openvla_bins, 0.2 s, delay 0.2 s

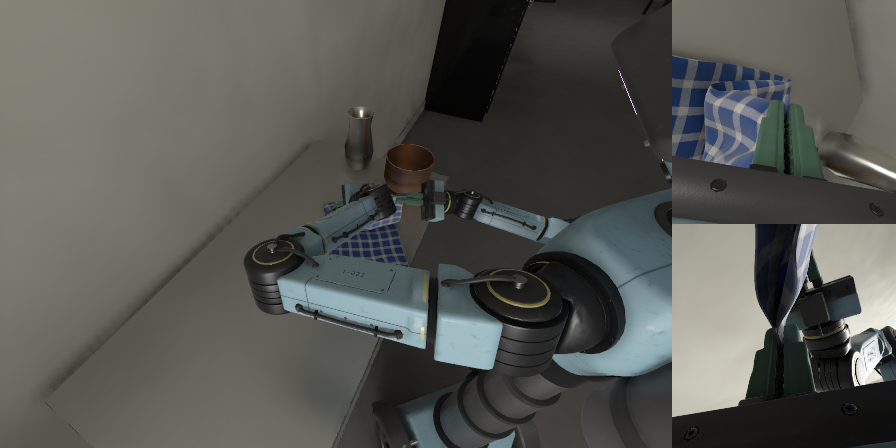R 182 -73 842, -98 -7 -20, -4 99 -16, 3. L 10 -47 866, -41 1 91, -9 -100 -3, 3. Camera 743, -1 -68 -73

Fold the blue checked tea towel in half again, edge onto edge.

127 111 127 120 130 130 0 126 114 127 126 128 129 0
